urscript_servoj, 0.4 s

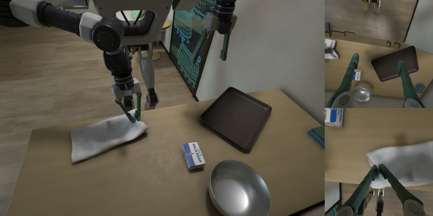R joints 122 22 -103 97 -67 -13 -27, 627 -110 913, 28 11 -95, 21 -98 -5, 6. L joints 154 29 -113 105 -78 28 163, 545 220 1110, 0 0 -100, 0 100 0, 124. Torso joints 433. Camera 1045 -147 1429, -64 24 -73, 28 96 7
servoj([2.1377, 0.3764, -1.8003, 1.6963, -1.1721, -0.2196, -0.4714]) # right
rq_move(242) # right
servoj([2.6934, 0.4999, -1.9642, 1.8240, -1.3614, 0.4956, 2.8407]) # left
rq_move(0) # left
set_torso([0.433])

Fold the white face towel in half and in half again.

servoj([2.1209, 0.3019, -1.7810, 1.6317, -1.1676, -0.2198, -0.4114]) # right
rq_move(240) # right
servoj([2.7378, 0.4846, -2.0351, 1.8330, -1.2956, 0.5213, 2.6680]) # left
